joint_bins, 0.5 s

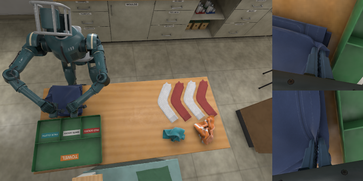R joints 98 17 -118 74 -71 71 137, 522 -90 49, -6 0 -100, 99 8 -6, 5. L joints 90 17 -105 70 -74 74 -35, 519 51 50, -11 -14 -98, 99 7 -13, 3. Torso joints 352. Base. Camera 850 442 1323, -38 9 -92, 4 100 8

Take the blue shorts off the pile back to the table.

133 129 131 129 133 136 127 0 134 132 130 135 131 134 131 0 128 128 128 128
